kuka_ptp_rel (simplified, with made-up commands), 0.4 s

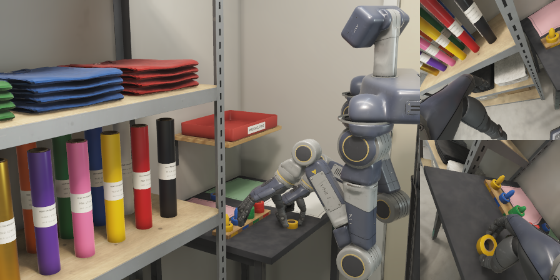R joints 36 -21 7 120 33 -78 -57, 304 -289 779, 0 0 -100, 97 24 0, 39, tips 15 18 124, 23 72 125, 6 73 125, -10 40 61, -21 40 55. L joints -23 4 1 142 -14 -110 12, 334 141 946, 0 0 -100, -100 0 0, 96, tips 15 12 123, 21 -106 124, 4 -106 125, -13 -107 122, -28 -104 102. Torso joints 574. Base. Camera 116 1487 1490, 26 -94 -22, -97 -26 -2

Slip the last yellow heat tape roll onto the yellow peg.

R: PTP_REL {A1 -0.24, A2 1.08, A3 0.04, A4 2.30, A5 -0.50, A6 -2.77, A7 1.97}
R: GRIP(24.2)
R: SET_ring({ring_x 0.2, ring_y 1.0, ring_z -3.4})
R: SET_little({little_x -0.6, little_y 0.4, little_z -2.9})
